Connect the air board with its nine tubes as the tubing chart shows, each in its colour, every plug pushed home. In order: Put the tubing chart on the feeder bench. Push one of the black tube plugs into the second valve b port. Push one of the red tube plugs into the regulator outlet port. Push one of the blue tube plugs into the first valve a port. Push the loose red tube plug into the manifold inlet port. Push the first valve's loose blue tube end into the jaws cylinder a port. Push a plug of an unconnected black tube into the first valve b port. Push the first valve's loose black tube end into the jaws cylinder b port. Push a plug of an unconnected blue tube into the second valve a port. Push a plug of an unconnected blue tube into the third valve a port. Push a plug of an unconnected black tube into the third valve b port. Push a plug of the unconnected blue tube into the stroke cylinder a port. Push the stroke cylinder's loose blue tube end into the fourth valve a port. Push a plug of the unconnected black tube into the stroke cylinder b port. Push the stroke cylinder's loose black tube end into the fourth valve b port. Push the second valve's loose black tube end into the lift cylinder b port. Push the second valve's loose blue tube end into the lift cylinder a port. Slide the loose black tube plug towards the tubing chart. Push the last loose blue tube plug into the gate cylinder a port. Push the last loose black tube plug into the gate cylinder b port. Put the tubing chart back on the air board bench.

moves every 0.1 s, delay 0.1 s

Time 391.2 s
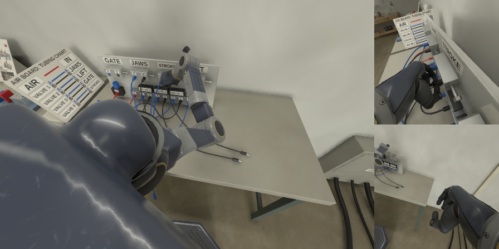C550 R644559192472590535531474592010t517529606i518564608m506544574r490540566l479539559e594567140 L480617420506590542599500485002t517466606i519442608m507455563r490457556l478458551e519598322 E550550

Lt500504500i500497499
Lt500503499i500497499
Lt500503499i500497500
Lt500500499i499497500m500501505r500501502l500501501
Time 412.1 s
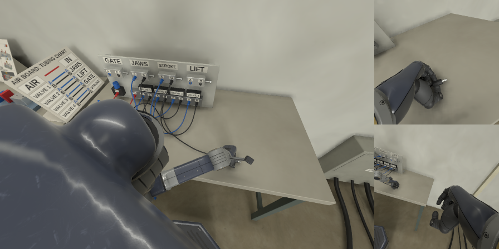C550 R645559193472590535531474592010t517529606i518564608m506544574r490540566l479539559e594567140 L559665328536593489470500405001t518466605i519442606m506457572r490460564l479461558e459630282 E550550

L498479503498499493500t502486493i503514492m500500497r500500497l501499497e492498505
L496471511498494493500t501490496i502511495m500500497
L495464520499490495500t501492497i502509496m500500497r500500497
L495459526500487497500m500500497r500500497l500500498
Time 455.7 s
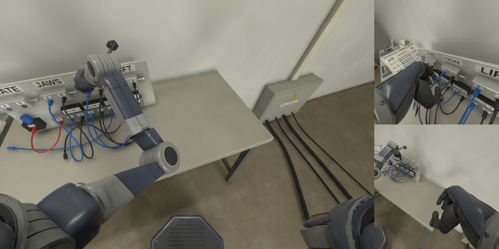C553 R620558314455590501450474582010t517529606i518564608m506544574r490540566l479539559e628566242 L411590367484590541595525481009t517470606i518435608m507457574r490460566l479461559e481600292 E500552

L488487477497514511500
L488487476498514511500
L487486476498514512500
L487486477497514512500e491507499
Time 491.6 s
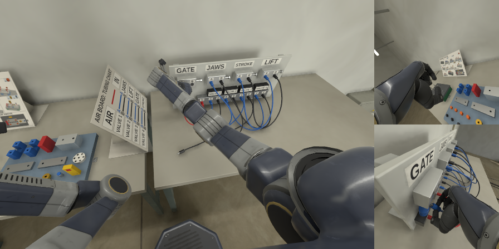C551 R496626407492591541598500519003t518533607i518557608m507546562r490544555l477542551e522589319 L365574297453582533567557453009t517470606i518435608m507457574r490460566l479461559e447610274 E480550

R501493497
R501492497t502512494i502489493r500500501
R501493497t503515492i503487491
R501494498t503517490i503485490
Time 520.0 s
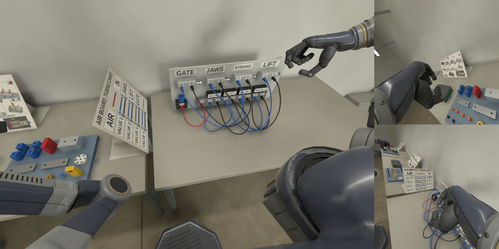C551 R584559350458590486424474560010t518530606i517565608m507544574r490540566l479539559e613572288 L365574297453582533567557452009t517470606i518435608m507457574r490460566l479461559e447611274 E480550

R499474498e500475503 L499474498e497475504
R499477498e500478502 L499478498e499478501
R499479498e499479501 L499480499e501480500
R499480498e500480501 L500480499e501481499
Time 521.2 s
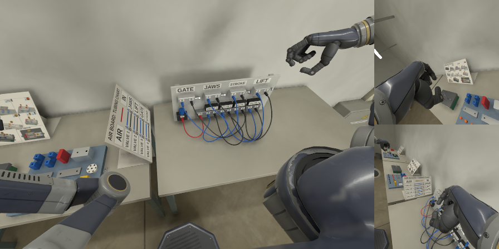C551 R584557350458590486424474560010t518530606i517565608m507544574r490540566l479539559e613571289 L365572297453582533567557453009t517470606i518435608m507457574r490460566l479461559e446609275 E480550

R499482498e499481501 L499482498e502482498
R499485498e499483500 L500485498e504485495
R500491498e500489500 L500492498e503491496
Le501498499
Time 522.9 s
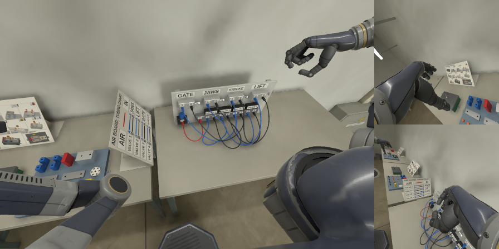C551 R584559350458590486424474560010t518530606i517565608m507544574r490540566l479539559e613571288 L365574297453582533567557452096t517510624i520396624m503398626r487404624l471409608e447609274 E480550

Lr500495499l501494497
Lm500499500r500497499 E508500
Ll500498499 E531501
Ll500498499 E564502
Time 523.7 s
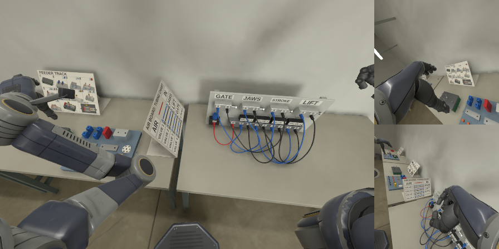C551 R622558313456590502451474583010t518530606i517565608m507544574r490540566l479539559e628570245 L398573341468582548546557432096t515512623i521394624m504393625r487393622l472395602e467609291 E501551

E593504
E557503
hold
hold
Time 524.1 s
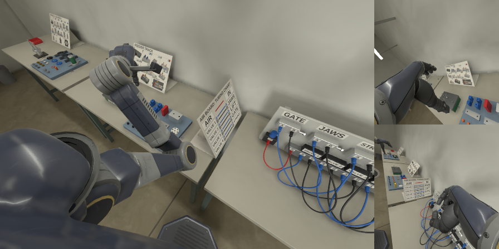C552 R647558254461590520491474596010t518530606i517565608m507544574r490540566l479539559e623570190 L457573375491582557512557419096t515512623i521394624m504393625r487393622l472395602e497609300 E526552

hold
hold
hold
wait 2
B501498495
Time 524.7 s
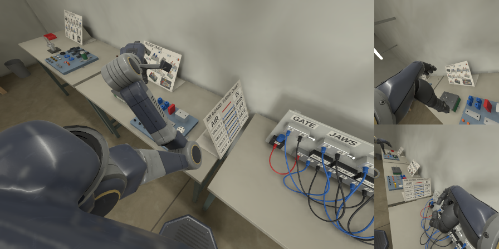C553 R648558249461590522494474596010t518530606i517565608m507544574r490540566l479539559e622570186 L462573376493582557509557419096t515512623i521394624m504393625r487393622l472395602e499609300 E528552

B503494484
B504490472
B506486461
B508483451
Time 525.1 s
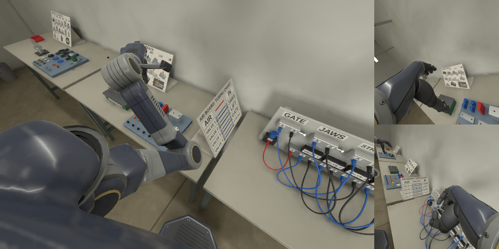C553 R648557249462590521494474596010t518530606i517565608m507544574r490540566l479539559e623570187 L462573376494582557510557419096t515512623i521394624m504393625r487393622l472395602e499609300 E528552

R502500497 B509479443
B509477436
B510475430
B511474426
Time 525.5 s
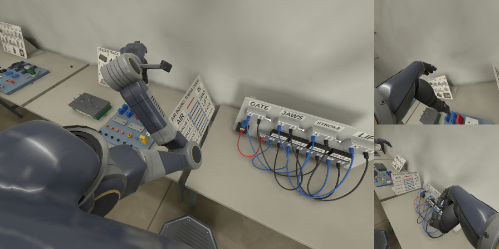C553 R648558249461590522494474596010t518530606i517565608m507544574r490540566l479539559e621570189 L462573376493582557509557419096t515512623i521394624m504393625r487393622l472395602e496609300 E528552

B511473425
B510473426
B510474429
B510476433
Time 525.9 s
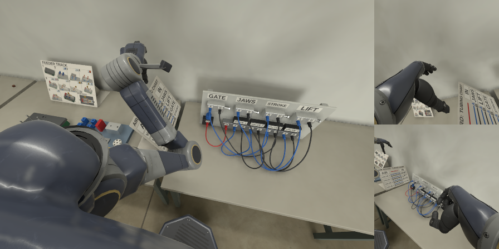C553 R648558249461590522494474596010t518530606i517565608m507544574r490540566l479539559e621570189 L462573376493582557509557419096t515512623i521394624m504393625r487393622l472395602e495609300 E528552

B509478439
B508481448
B507485457
B505489467
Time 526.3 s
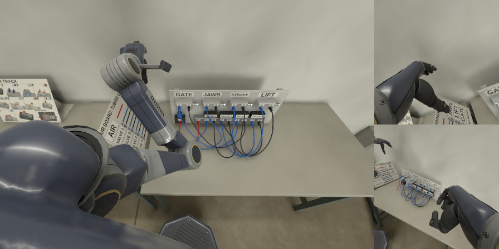C552 R647558249461590522494474596010t518530606i517565608m507544574r490540566l479539559e620570188 L461573376493582557509557419096t515512623i521394624m504393625r487393622l472395602e496609300 E528552

B503493478
B501497490
hold
hold
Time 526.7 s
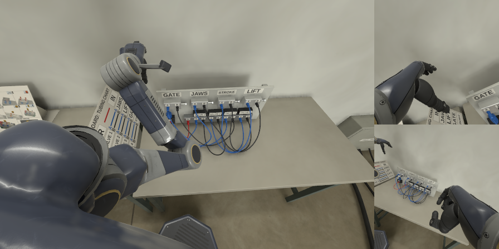C552 R647558249461590522494474596010t518530606i517565608m507544574r490540566l479539559e621570186 L461573376493582557509557419096t515512623i521394624m504393625r487393622l472395602e498609301 E528552

hold
hold
hold
hold
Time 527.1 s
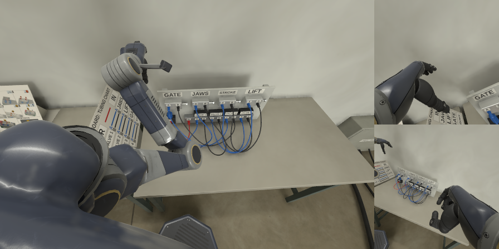C553 R648558249462590522494474596010t518530606i517565608m507544574r490540566l479539559e622570186 L462573376494582557509557419096t515512623i521394624m504393625r487393622l472395602e500609300 E528552

hold
hold
L490505501498497498500t500494502i500502501m500503500r500502500l500502501
L482510502496493495500t500483502i500510501m500511500r500511500l500508504
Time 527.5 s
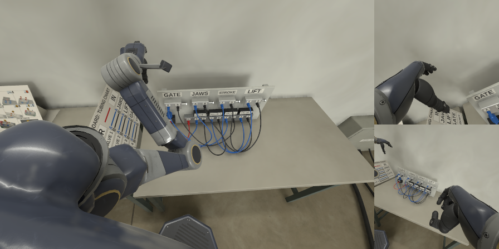C553 R648558249461590522494474596010t518530606i517565608m507544574r490540566l479539559e621570186 L461573376493582557510557419096t515512623i521394624m504394625r487393622l472395602e499609300 E528552

L475515502495490493500i500511501m500512500r500512500l500508504
L471519502493488492500t500488500i500512500m500512500r500511500
L467521503492487492500t500492499i500511500m500512500r500512500l500505503
L467522503493486491500t500491500i500512500m500512500r500512500l500512503
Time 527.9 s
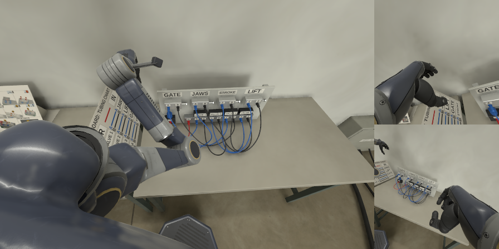C553 R648558249461590522494474596010t518530606i517565608m507544574r490540566l479539559e622570186 L450581377494588548529547417073t515495625i521408625m504407625r487406622l472404606e498608303 E528552

L467521503493486491500t500494500i500505500m500510500r500510500l501511503
L466520503493487492500t500496500i500504500m500505500r500505500l501506501
L466520503493487492500t500497500m500501500r500502500l500502499
L466520502493486491500t501484498i499509499m500503499r500501500l499499498e494489516
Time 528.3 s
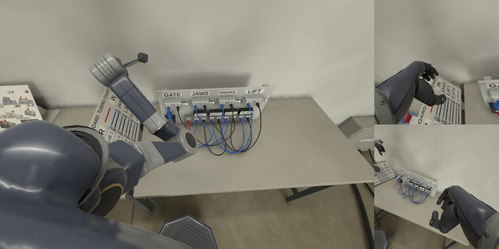C553 R648558249461590522494474596010t518530606i517565608m507544574r490540566l479539559e622570186 L436591379497593536552532421056t515488625i521416626m504418625r488418622l474418611e496605308 E528552

L467520502492486491500t500498500i500502500m500502500e493487517
L467520502492487492500t500503500m500501500l499499499e490489517
L467521502493487492500l499499499
L467520503493487492500i500499500
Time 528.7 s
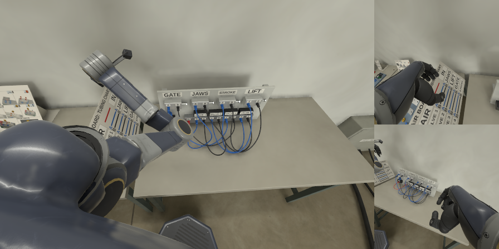C553 R648558249461590522494474596010t518530606i517565608m507544574r490540566l479539559e622570186 L422600379504597525571515431050t515485624i521419626m504420625r488418622l472417610e492600316 E528552

L466520504493486492500
L466520504493486492500l500499500
L467520504493487492500
L467520503493487492500
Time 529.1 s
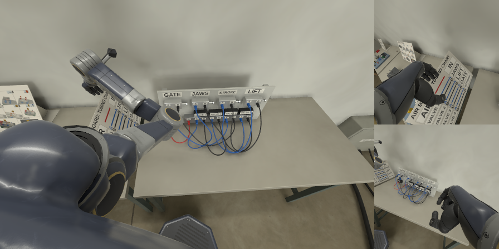C553 R648558249461590522494474596010t518530606i517565608m507544574r490540566l479539559e622570186 L408609381513598516584497447053t515487624i521419625m504420625r488418622l472417609e483595323 E528552

L467520502493487492500
L467521501493487491500
L467521501493486491500
L466521501493486492500
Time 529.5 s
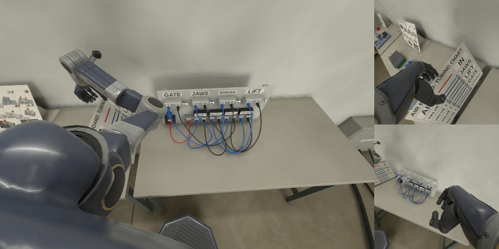C553 R648558249461590522494474596010t518530606i517565608m507544574r490540566l479539559e622570186 L394619382524597508592480466053t515487624i521419625m504420625r488418622l472416609e470589330 E528552

L467521501493487493500
L469520501493488493500
L475516500495490494500
L482511499496492495500
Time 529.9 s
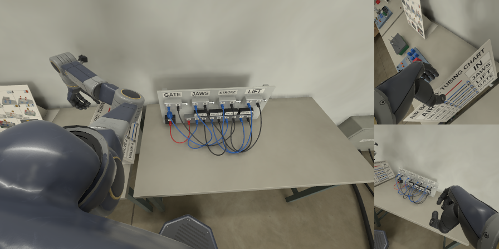C553 R648557249461590522494474596010t518530606i517565608m507544574r490540566l479539559e622570186 L381628382535594503593466488053t515487624i521419625m504420625r488418622l472416609e453583333 E528552

L491505499
L497501499
hold
hold
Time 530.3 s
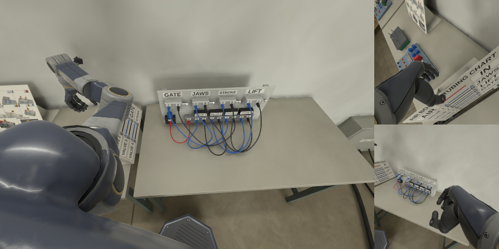C553 R648557249462590522494474596010t518530606i517565608m507544574r490540566l479539559e622570186 L377630383538593502593463493053t515487624i521419625m504419625r488418622l472416609e445581332 E528552

hold
hold
L500500499
hold
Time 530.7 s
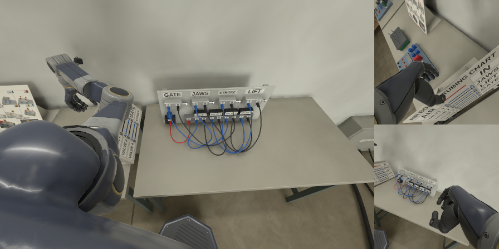C553 R648557249461590522494474596010t518530606i517565608m507544574r490540566l479539559e622570186 L377630383537593502593463493053t515487624i521419625m504419625r488418622l472416609e445581332 E528552

hold
hold
L507508500
L514516501500499500500e514508500
L515519501
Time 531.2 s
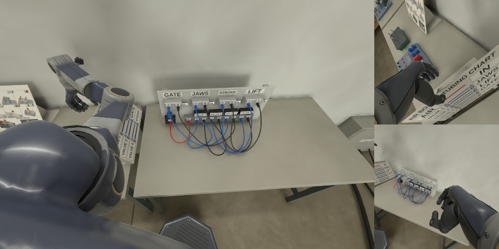C553 R648557249462590522494474596010t518530606i517565608m507544574r490540566l479539559e622570186 L379631383537593502593463493053t515487624i521419625m504419625r488418622l472416609e446582332 E528552

L513518501
L511518500
L509515499
L506509499
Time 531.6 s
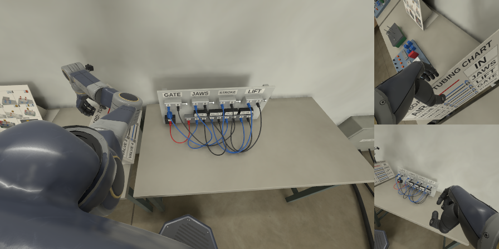C553 R648557249461590522494474596010t518530606i517565608m507544574r490540566l479539559e622570186 L385640384537593502593463494053t515487624i521419625m504419625r488418622l472416609e451586331 E528552

hold
hold
hold
Lt500495500i500505500m500505500r500505500l500504500
hold
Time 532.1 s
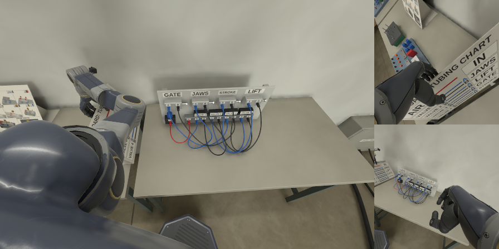C553 R648557249461590522494474596010t518530606i517565608m507544574r490540566l479539559e622570186 L387642384537593502593463494053t515487624i521419625m504420625r488418622l472416609e453588331 E528552

Lt500495500i500505500m500505500r500505500l500504500
Lt500496500i500505500m500505500r500505500l500504500
Lt500496500i500505500m500505500r500505500l500504500
Lt500496500i500505500m500505500r500505500l500504500
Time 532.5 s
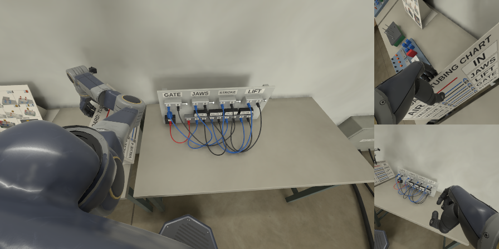C553 R648557249461590522494474596010t518530606i517565608m507544574r490540566l479539559e622570186 L387642384537593502593463494040t515481624i521426626m504426625r488425622l472422609e453588331 E528552

Lt500496500i500505500m500505500r500505500l500505500
Lt500496500i500505500m500505500r500505500l500505500
Lt500496500i500505500m500505500r500506500l501505500
Lt500495500i500506500m500505500r500506500l501505500
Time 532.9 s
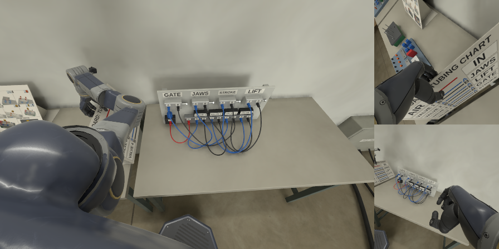C553 R648557249461590522494474596010t518530606i517565608m507544574r490540566l479539559e622570186 L387642384537593502593463494030t515477625i521432626m504433625r488431622l472428609e453588331 E528552

Lt500495500i500506500m500505500r500506500l500505500
Lt500495500i500506500m500505500r500506500l500505500
Lt500495500i500506500m500505500r500506500l500505500
Lt499495500i500506500m500505500r500506500l500506500
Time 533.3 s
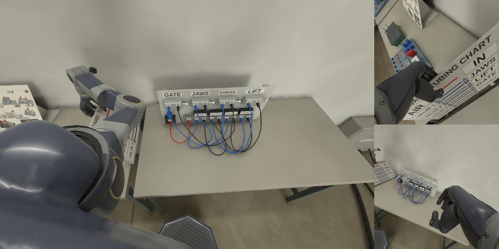C553 R648557249461590522494474596010t518530606i517565608m507544574r490540566l479539559e622570186 L387642384537593502593463494018t516471625i521439626m504439625r488439622l472434609e453588331 E528552

Lt499495500i500506500m500505500r500506500l500506500
Lt500495500i500501500m500505500r500506500l500506500
Lt500495500i500500499m500505500r500506500l500506500
Lt500495500m500505500l500506500
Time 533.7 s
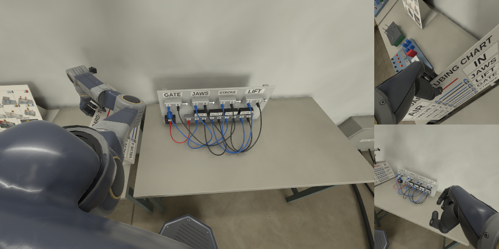C553 R648557249462590522494474596010t518530606i517565608m507544574r490540566l479539559e622570186 L387642384537593502593463494007t515465625i521443626m504445626r488446622l472441609e453588331 E528552

Lt500495500m500504500l500505500
Lt500494499
Lt500498499r500502499l501503500
Lt502484494i499508498m500506497
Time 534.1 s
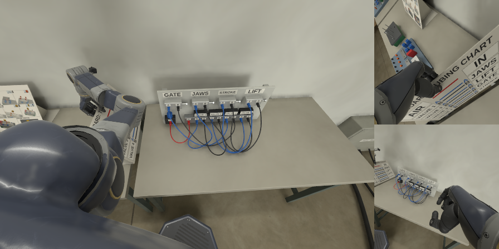C553 R648557249461590522494474596010t518530606i517565608m507544574r490540566l479539559e622570186 L387642384537593502593463494001t515461625i521443625m504447626r487449622l472447610e453588331 E528552

Lt504470485i499515494m501510494r501505497
Lt506461477i499520490m501513492r501507497
Lt505463478i499518491
Lm501514492l500501500
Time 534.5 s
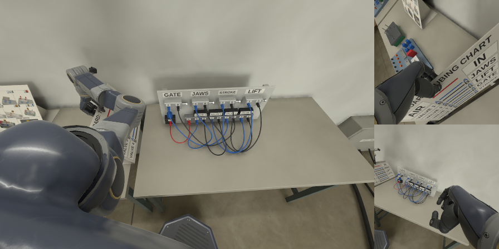C553 R648557249461590522494474596010t518530606i517565608m507544574r490540566l479539559e622570186 L387642384537593502593463494000t515458623i519446624m504448626r487449622l473448610e453588331 E528552

L503497499500500502500t505464479
L512493500500500505500i499519491r502506497
L521489501499500509500
L526485501499500511500
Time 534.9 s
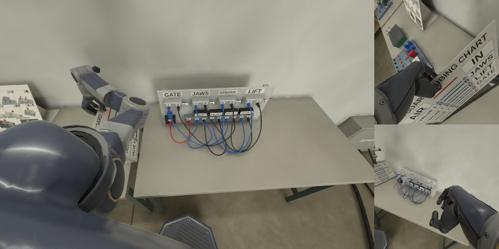C553 R648557249462590522494474596010t518530606i517565608m507544574r490540566l479539559e622570186 L390641384532595502595468494000t516458623i522445625m502449625r488450622l473449610e457589330 E528552

L527480498499500512500
L527478494499499511500
L518476486499500508500e528506491
L505477474499502505500t502464479r500503498
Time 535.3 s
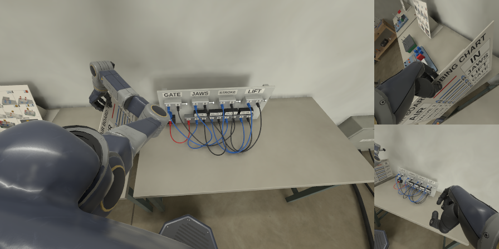C553 R648558249461590522494474596010t518530606i517565608m507544574r490540566l479539559e622570186 L401632383515599502599485494000t518458624i523445625m503450625r488453621l473449610e472595326 E528552

L493483464499503503500
L483490459500504501500
L479494458500505500500t501464479i497520489r500502499
L478495459499505500500
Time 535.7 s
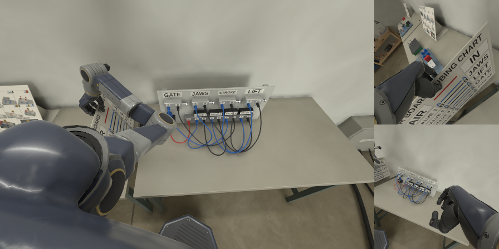C553 R648558249461590522494474596010t518530606i517565608m507544574r490540566l479539559e622570186 L398626369511599501599489490000t518458623i523445625m503450625r488452620l473449610e478599322 E528552

L481495464499504500500e495505498
L485496471500503500500t501466480i500522490e495502499
L490498481500502500500e496502499
L495498491
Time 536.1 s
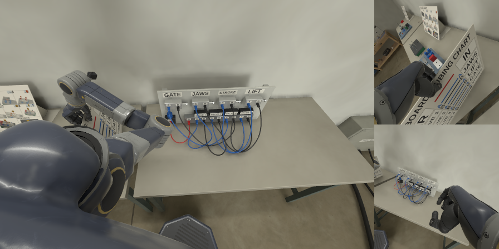C553 R648558249461590522494474596010t518530606i517565608m507544574r490540566l479539559e622570186 L390625352510599500598490483000t517456623i519443625m503450625r488454619l473449610e475603320 E528552

Lt499467481i500524488r501501500
hold
hold
L501497491502504499500
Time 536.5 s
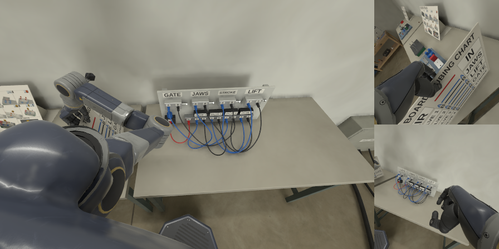C553 R648558249461590522494474596010t518530606i517565608m507544574r490540566l479539559e622570186 L389624351510599499598490483000t517457623i521444625m503450625r489454620l473449610e475603320 E528552

L502495482505509499500t498467480r500503498
L504494475507512499500
L506493472508515498500
L509493472506517498500
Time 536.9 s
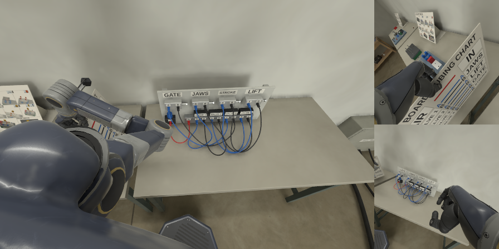C553 R648558249461590522494474596010t518530606i517565608m507544574r490540566l479539559e622570186 L391622344512599506594490468000t517457623i521444625m503450625r488454620l473449610e475605318 E528552

L511495474504518498500
L513498478503518498500
L513500482501518499500
L513500483500518499500t497467481
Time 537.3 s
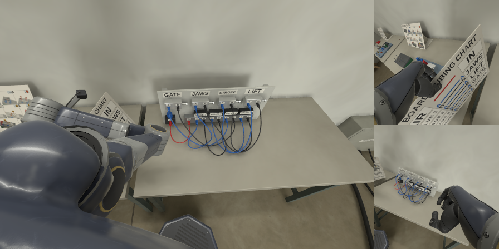C553 R648558249461590522494474596010t518530606i517565608m507544574r490540566l479539559e622570186 L397621333516598508581491443000t517457623i521444625m503450625r488454620l473449610e473608316 E528552

L513499482500517498500
L511499485500514498500
L508499489500511499500
L504499494
